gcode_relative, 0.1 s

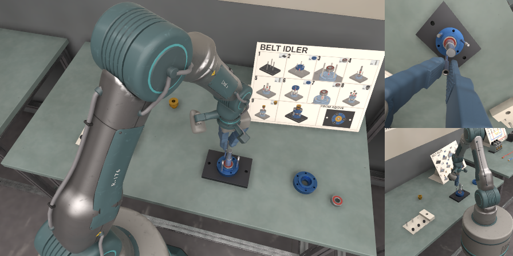R 460 -218 129, -1 1 -100, -50 87 1, 10. Base. Camera -24 -268 938, 53 17 -83, 27 -96 -3

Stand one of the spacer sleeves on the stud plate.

G91 G1 X0.7 Y-0.8 Z-12.0 A0.0 B0.0 C0.0 S5.8
